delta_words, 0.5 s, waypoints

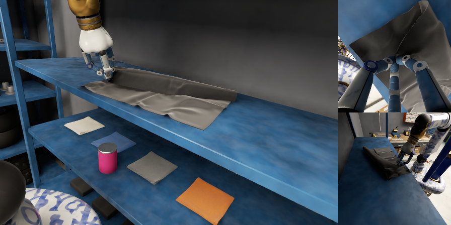R -183 159 634, 15 94 32, 98 -17 3, 0, tips 0 -5 147, 6 7 148, -5 3 147. Camera 1424, 4 39 92, 100 -10 0

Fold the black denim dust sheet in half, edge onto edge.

R left 4 down 1 cw 1 tipleft 1 open 52t500534474i462475461m538478459
